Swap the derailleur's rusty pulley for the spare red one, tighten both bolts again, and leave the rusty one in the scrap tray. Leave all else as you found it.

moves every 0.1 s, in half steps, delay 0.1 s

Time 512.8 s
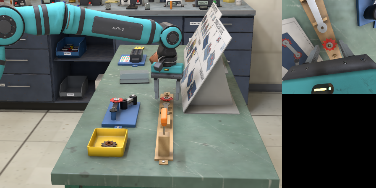C519 R522635624500600500402500521064

R498496499500500500460
R498496499500500500460
R498498499500500500490
R498498499500500500490
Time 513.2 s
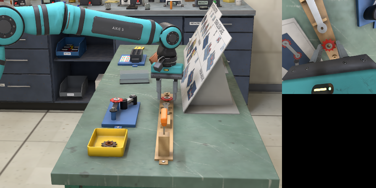C519 R522635624500600499402500521045

R498498499500500500490
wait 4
R499494497
R498490499
R498484499
R498478499501500498500
R497464497
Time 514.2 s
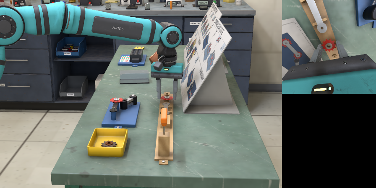C519 R522634624500600499402500521045

R496450494
R487432486
R476424475
R455428457
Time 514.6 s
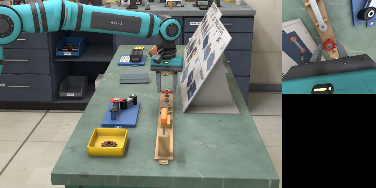C519 R521625623501600500402501521045

R438444441
R420468427
R410482416
R406490410
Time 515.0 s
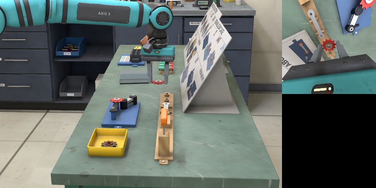C519 R510616612501600500402501521045

R406492410
R407496413
R407500413
R405502412
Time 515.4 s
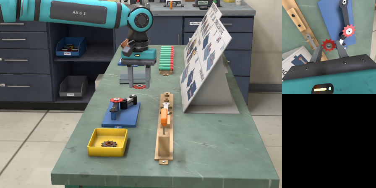C519 R493616596501600500402501521045

R410506416
R427514430
R452522449
R476526470
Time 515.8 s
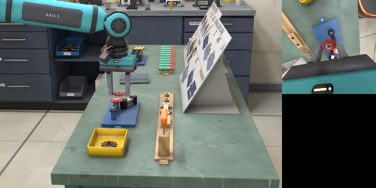C519 R479618582501600500402501521045

R490524487
R494518498
hold
R496502500
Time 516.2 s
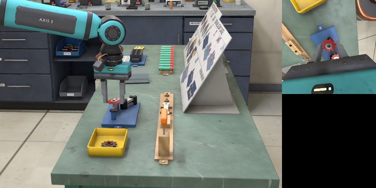C519 R477622579500600500402501521045

hold
hold
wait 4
R496506498
R496512498
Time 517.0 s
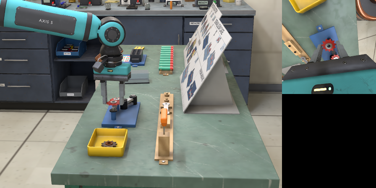C519 R477622579501600500402501521045

R497514497
R499510497
R501506498
R500506500
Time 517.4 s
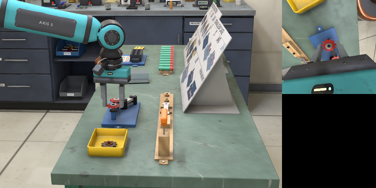C519 R477625579501600500402501521045

R498506499
R498506499
R498508499
hold
hold
R498500499
R499496497
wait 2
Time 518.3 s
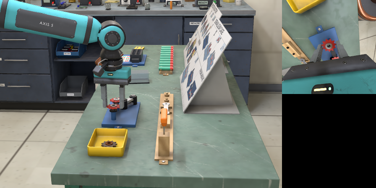C519 R477625579500600500402501521045

R497498501
R497502501
R497504501
R497506501
hold
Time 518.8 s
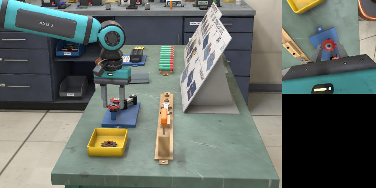C519 R477625579501600500402501521045

hold
R498500499
R498494499
R498488499
R497482501
R497484501
